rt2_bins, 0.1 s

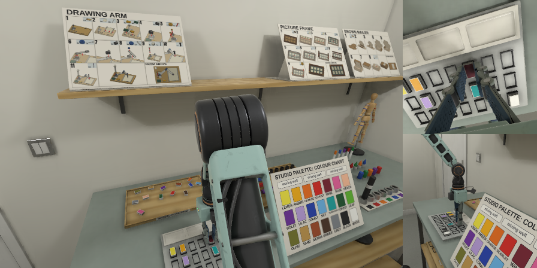R 450 -84 36, 0 0 -100, 0 -100 0, 18. Base. Camera 7 105 667, 87 -30 -39, -33 -95 0

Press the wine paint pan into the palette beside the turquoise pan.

0 128 128 127 128 128 128 240 128 128 128
